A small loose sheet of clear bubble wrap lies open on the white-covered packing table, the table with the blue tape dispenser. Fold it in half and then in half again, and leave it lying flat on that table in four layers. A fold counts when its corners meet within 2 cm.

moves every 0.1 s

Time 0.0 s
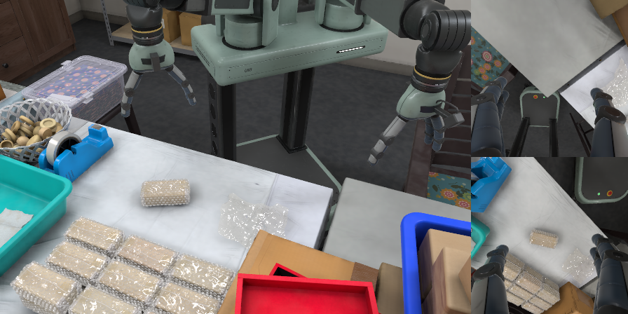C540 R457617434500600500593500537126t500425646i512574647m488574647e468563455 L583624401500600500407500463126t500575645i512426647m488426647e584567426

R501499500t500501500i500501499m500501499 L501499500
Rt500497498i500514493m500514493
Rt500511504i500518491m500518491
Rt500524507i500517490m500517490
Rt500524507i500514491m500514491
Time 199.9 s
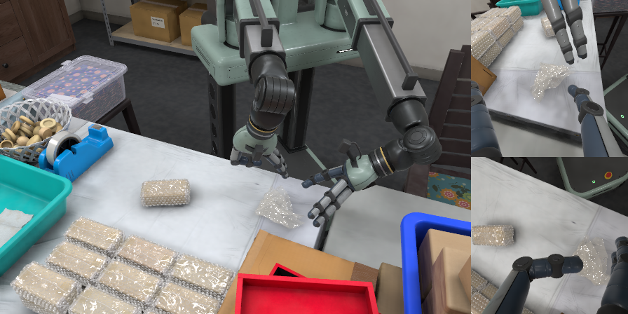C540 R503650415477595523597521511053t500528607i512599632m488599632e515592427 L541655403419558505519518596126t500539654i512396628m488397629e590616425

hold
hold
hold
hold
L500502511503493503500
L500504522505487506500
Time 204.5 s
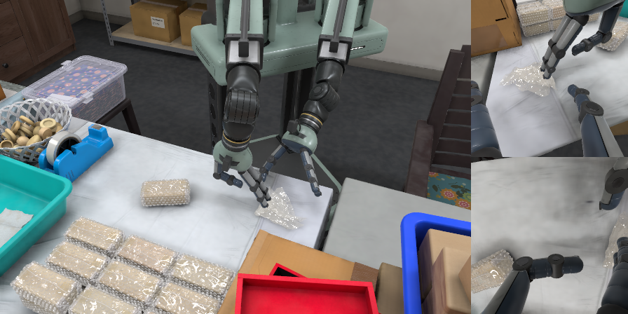C540 R494667418486599505592515464055t500528607i512600631m488601631e504604439 L525664422449552431426514565126t500539654i512396628m488397629e562624486

hold
hold
L501503498
L501506496
L502509495501500499500
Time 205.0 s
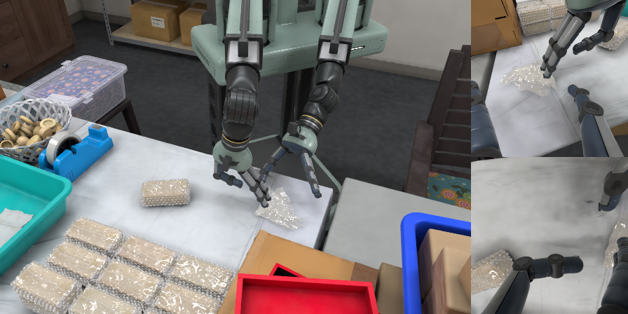C540 R494667417486599505592515464055t500528607i512600631m488601631e503604439 L525666421449552431426514565126t500539654i512396628m488397629e562625486

L502508494
L504506494
L506503494
L507501494
L507500494
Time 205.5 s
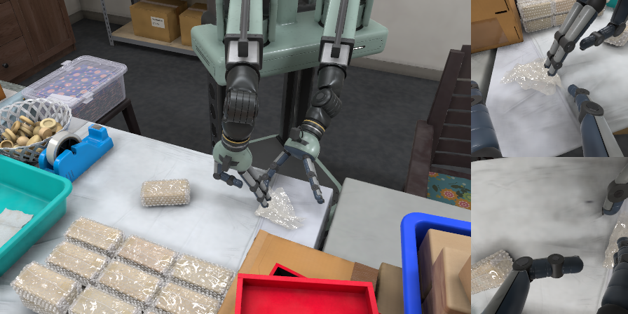C540 R494667418486599505592515464055t500528607i512600631m488601631e503604439 L526667419450553432426514566126t500540654i512396628m488397629e563626483

L506499494t500504499
L506498495t500505499
L505497495
L505495495
L504495495
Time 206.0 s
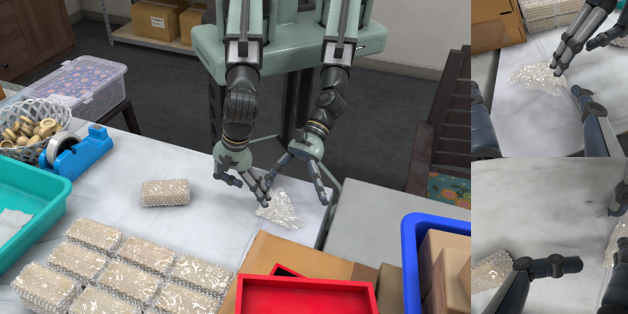C540 R494667417486599505592515464055t500528607i512600631m488601631e503604439 L528667417450553432426514566126t500545653i512396628m488397629e565626481

L504494495
L503494496
L503494496
L503494496
L503494496
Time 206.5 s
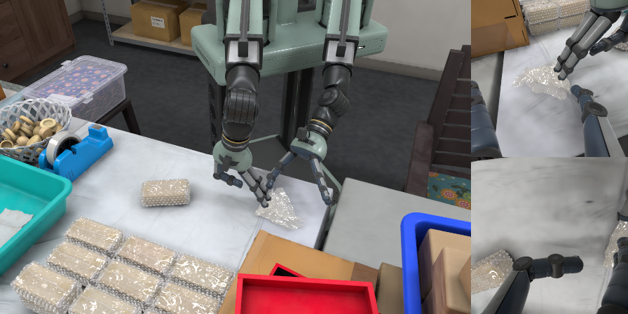C540 R494667417486599505592515464055t500528607i512600631m488601631e503604439 L530664415450553432426514566126t500545653i512396628m488397629e566624480

hold
L502497498
hold
L501499499
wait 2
L500498503499500501500
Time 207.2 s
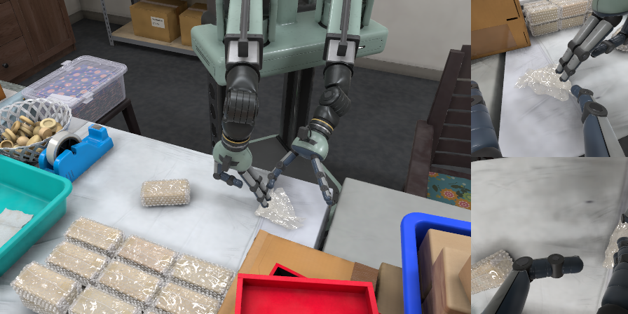C540 R494667417486599505592515464055t500528607i512600631m488601631e503604439 L530664415450553432426514566126t500545653i512396628m488397629e566623479

L500496506
L500496510
L500497512
L501499514
L501502515
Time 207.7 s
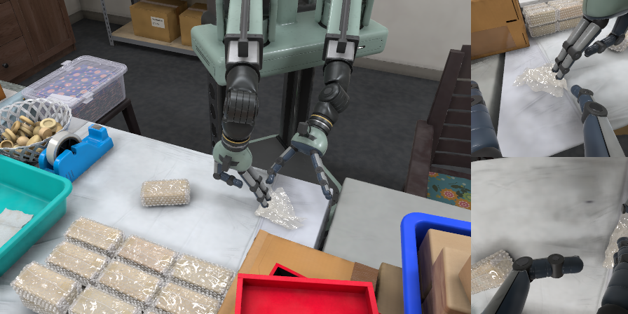C540 R494667417486599505592515464055t500528607i512600631m488601631e503604439 L530663419449552431426514565126t500545653i512396628m488397629e567623483

L502505513
L501507511
L501509508
L501509505
L501507503
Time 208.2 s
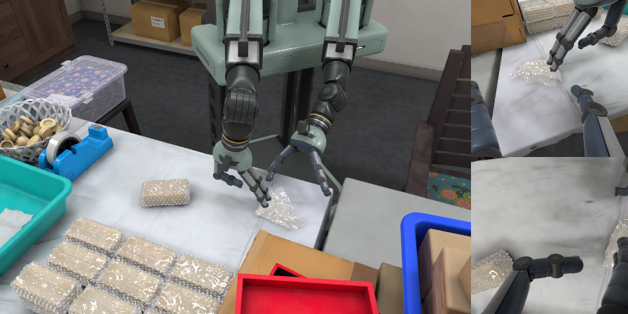C540 R494667418486599505592515464055t500528607i512600631m488601631e503604439 L530665423449552431426514565126t500545653i512396628m488397629e567625487

hold
hold
hold
hold
L501501497
L501503494
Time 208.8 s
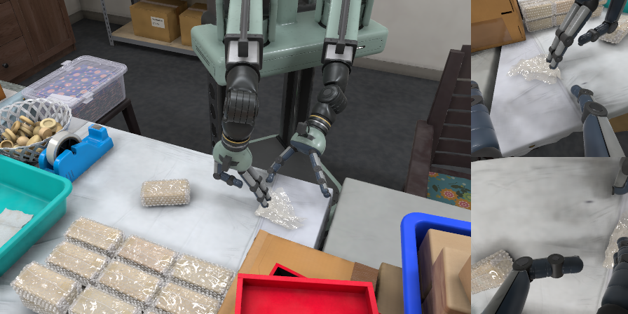C540 R494667418486599505592515464055t500528607i512600631m488601631e503604439 L530667423449552431426514565126t500545653i512396628m488397629e567625488

L501504492
L501504492
L501502492
L501502492
L500501491
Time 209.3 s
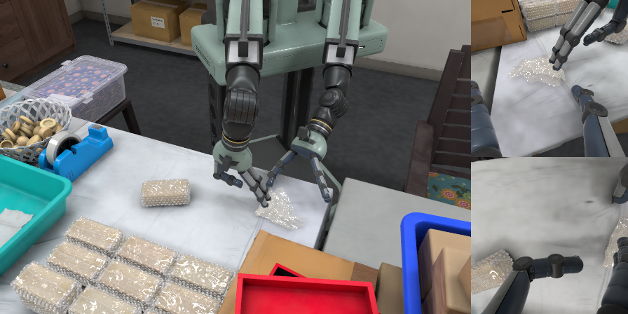C540 R494667418486599505592515464055t500528607i512600631m488601631e503604439 L531668420449552432426513566126t500546653i512396628m488397629e567627485

L500501491
L500501492500500499500
L500500493
L501500494
L501499494
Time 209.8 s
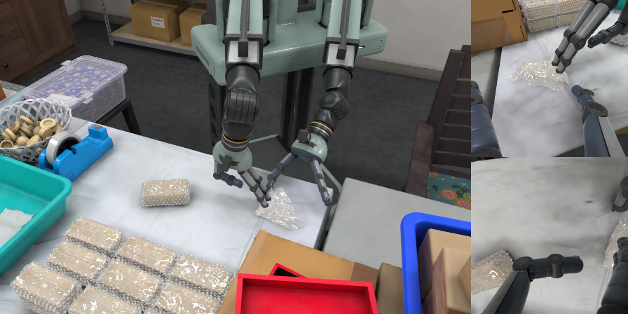C540 R494667418486599505592515464055t500528607i512600631m488601631e503604439 L530668418449552432426513566126t500546653i512396628m488397629e567627482

L501498495
L500497496
L500496497
L500496497
L500496497
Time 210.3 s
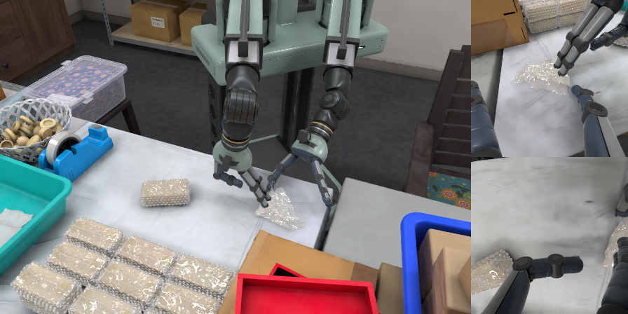C540 R494667417486599505592515464055t500528607i512600631m488601631e503604439 L530667416449553432426514566126t500545653i512396628m488397629e567626481

L501496497
hold
hold
L500499499
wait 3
L501499498
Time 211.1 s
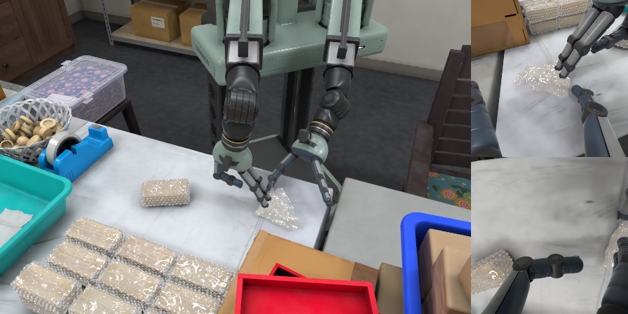C540 R494667417486599505592515464055t500528607i512600631m488601631e503604439 L530666415449553432426514566126t500545653i512396628m488397629e567625480

L501499497
L501498496
L501498496
L501498495
L501499495
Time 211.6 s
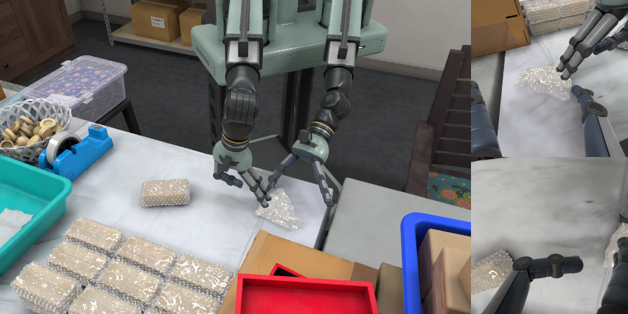C540 R494667417486599505592515464055t500528607i512600631m488601631e503604439 L530665414449553432426514566126t500545653i512396628m488397629e567625479

L500499495
L500499495
hold
hold
L501499499
